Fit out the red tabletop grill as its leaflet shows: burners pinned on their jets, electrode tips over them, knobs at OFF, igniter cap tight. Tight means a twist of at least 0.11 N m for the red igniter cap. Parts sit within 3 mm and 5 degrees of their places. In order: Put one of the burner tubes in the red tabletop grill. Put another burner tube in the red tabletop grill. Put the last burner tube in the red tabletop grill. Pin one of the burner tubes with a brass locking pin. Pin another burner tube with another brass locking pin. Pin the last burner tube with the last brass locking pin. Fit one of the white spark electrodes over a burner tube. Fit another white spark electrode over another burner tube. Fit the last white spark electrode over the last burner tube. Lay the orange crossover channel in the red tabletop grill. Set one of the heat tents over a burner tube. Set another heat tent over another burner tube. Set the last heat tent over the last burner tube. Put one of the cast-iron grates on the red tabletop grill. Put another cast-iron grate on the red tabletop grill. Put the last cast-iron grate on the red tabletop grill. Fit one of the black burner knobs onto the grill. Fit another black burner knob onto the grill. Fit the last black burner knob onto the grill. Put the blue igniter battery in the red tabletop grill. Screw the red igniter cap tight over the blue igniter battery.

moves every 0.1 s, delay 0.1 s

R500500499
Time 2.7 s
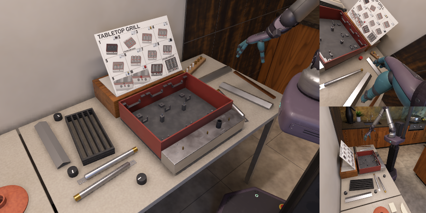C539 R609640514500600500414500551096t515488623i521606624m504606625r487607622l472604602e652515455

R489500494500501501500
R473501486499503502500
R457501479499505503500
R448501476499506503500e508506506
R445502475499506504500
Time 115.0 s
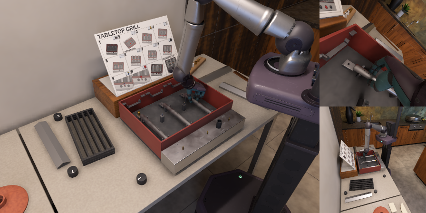C539 R545693501500600500579500561017t515531624i524563626m506563625r490541557l478541551e539555478

Re496501491
hold
hold
hold
hold
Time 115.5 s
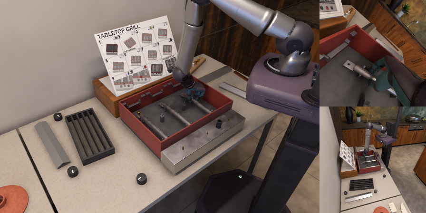C539 R544693501500600500579500561017t515531624i524563626m506563626r490542556l478542551e537555474

Rt501511497i499494498m500494498
Rt500501500i500499500m500499500
Rt500498500i500502500m500502500
Rt500496500i500504500m500504500
Rt500492500i500509500m500508500r500499502l500499501
Rt500492500m500508500r500499506l501497503
Rt500495500i500505500m500505500r500500505l500499504
Ri500501500m500501500r500499503l501498504
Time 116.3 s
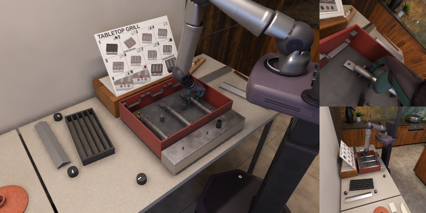C539 R544693501500600500579500561035t515522624i524572626m506572626r490541559l478540553e537555474

Rr500500502l500499506
Ri500499500r500500502
Rr500500502
Rr500500502
Rr500500502
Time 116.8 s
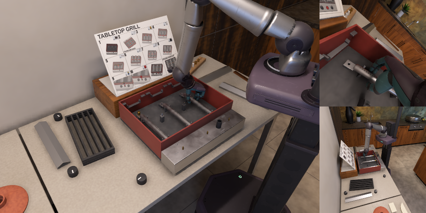C539 R544693501500600500579500561035t514522624i524571626m506572626r490541564l478539559e537555474

Rr500500502
hold
Rr500499501
R501498500t501501500
R501492500e500494493
R501485500m500499500e501487487
R501479500t500501500e502483482
R501474501t500501500i500498500e503479479
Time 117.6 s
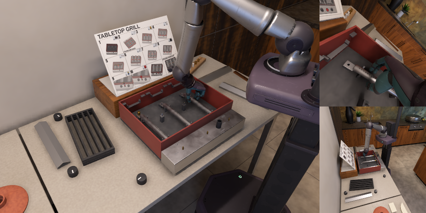C539 R544692501500600500579500561034t515522624i524571626m506571626r490540566l478539559e537553473

R501464501i500499500e508470476
R500451501t500501500i500498500m500499500
R500442500t500501500
R502441502500499500500
R507456513500493500500
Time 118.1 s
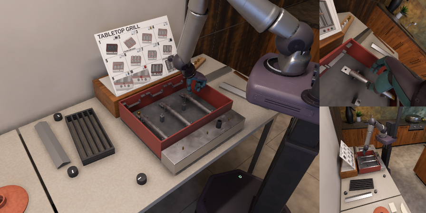C539 R544674501500600500579500561031t515524624i524569626m506570626r490540566l478539559e545536464

R512475525500487500500t500501500m500499500
R515489534500482499500
R516495538500479499500e506496507
R516496539500478500500
R516496539500478500500
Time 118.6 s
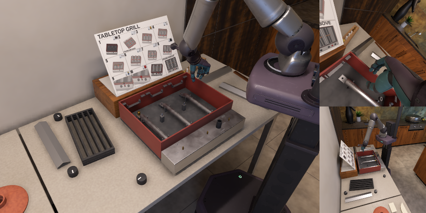C539 R548665510500600500567500574030t515524624i524569626m506569626r490540566l478539559e549530464

R517495539500478500500
R517495539500478500500
R516495539500477500500
R516496537500478500500i500499500
R515499530500482500500e457547454
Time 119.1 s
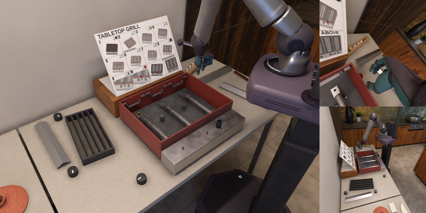C539 R554663526500600500541500591030t515524624i524569626m506569626r490540566l478539559e549531465

R512497523500486500500e449565437
R507495518501489500500e455567441
R504493517501490500500e470556461
R506494520501489501500e479549481
R510496527500485501500e482551498
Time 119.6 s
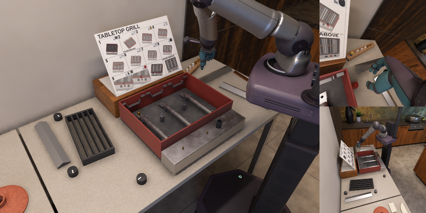C539 R558662537501600500520500598029t515524624i524568626m506569626r490540566l478539559e532554447

R512499535500482501500e484554514
R511503544501480500500e489553531
R509508549501480500500e494549544
R509510552501480500500e500543552
R508510547500483501500e504533550
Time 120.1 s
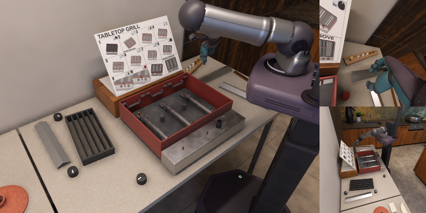C539 R562663550501600500498500600029t515524624i524568626m506569626r490540566l478539559e528571454

R506507532500489501500
hold
hold
hold
hold
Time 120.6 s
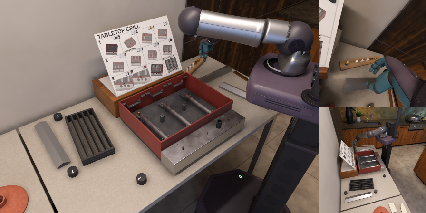C539 R563665562500600500483500599029t515524624i524568626m506569626r490540566l478539559e529579467

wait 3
R501500499
hold
hold
R503503516500494500500
R505507532500488500500e510518536
R508511547500483500500e516524551
R508513552500481500500
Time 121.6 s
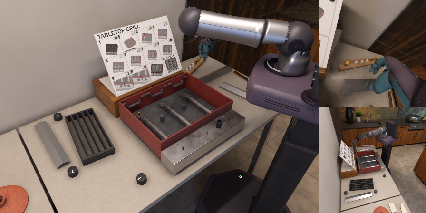C539 R564666566501600500478500598029t515524624i524568626m506569626r490540566l478539559e530581471

R508512552500480501500
R508511552501480501500e530521556
R508512553501481501500e534522554
R508514553501481500500e537523551
R505518548500484501500e538522546
